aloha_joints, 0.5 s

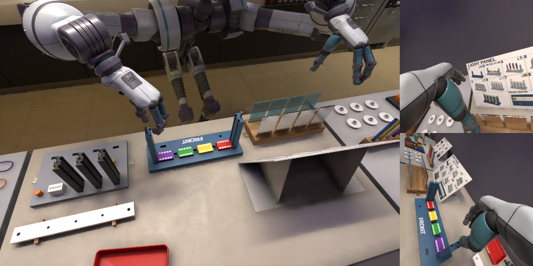R joints 0 108 52 101 113 -62 -8, 719 -419 230, 4 2 -100, 84 54 5, 32, tips 22 32 153, 30 84 154, 6 84 155. L joints 125 47 -56 111 55 -99 66, 790 200 281, 23 -8 -97, -95 -24 -20, 119, tips 21 14 152, 30 -130 154, 6 -130 154. Torso joints 281. Camera 1136 -459 669, -57 27 -78, 40 91 2
[2.181, 0.819, -0.971, 1.931, 0.967, -1.725, 1.152, 1.00, 0.021, 0.014, 0.152, 0.030, -0.130, 0.154, 0.006, -0.130, 0.154, -0.002, 1.888, 0.914, 1.756, 1.966, -1.082, -0.145, 0.27, 0.022, 0.032, 0.153, 0.030, 0.084, 0.154, 0.006, 0.084, 0.155, 0.281]

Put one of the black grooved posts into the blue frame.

[2.181, 0.819, -0.971, 1.931, 0.967, -1.725, 1.152, 1.00, 0.021, 0.014, 0.152, 0.030, -0.130, 0.154, 0.006, -0.130, 0.154, -0.102, 1.904, 0.971, 1.505, 2.255, -1.264, -0.725, 0.27, 0.022, 0.031, 0.153, 0.030, 0.084, 0.154, 0.006, 0.085, 0.154, 0.281]
